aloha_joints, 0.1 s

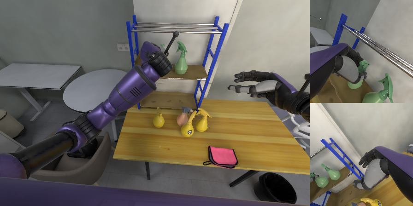R joints 2 66 -6 132 28 -39 118, 735 -392 1181, 53 75 -38, 82 -58 0, 85, tips 26 26 218, 41 138 220, 11 138 219, -17 70 115, -38 69 104. L joints 50 4 -47 98 -24 -86 123, 967 27 1239, 82 -41 -40, -48 -87 -10, 23, tips 26 -54 216, 41 -102 219, 11 -106 219, -18 -75 98, -39 -73 89. Torso joints 556. Camera 122 6 1596, 71 6 -70, 8 -100 0
[0.881, 0.069, -0.816, 1.709, -0.417, -1.505, 2.147, 0.14, 0.026, -0.054, 0.216, 0.041, -0.102, 0.219, 0.011, -0.106, 0.219, -0.018, -0.075, 0.098, -0.039, -0.073, 0.089, 0.040, 1.157, -0.100, 2.306, 0.489, -0.683, 2.064, 0.51, 0.026, 0.026, 0.218, 0.041, 0.138, 0.220, 0.011, 0.138, 0.219, -0.017, 0.070, 0.115, -0.038, 0.069, 0.104, 0.556]

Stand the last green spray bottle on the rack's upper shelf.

[0.878, 0.069, -0.817, 1.707, -0.420, -1.501, 2.149, 0.05, 0.028, -0.073, 0.211, 0.039, -0.091, 0.215, 0.010, -0.098, 0.215, -0.018, -0.075, 0.097, -0.038, -0.072, 0.089, 0.040, 1.157, -0.099, 2.306, 0.489, -0.684, 2.064, 0.51, 0.026, 0.026, 0.218, 0.041, 0.138, 0.220, 0.011, 0.138, 0.219, -0.017, 0.070, 0.116, -0.037, 0.069, 0.104, 0.556]
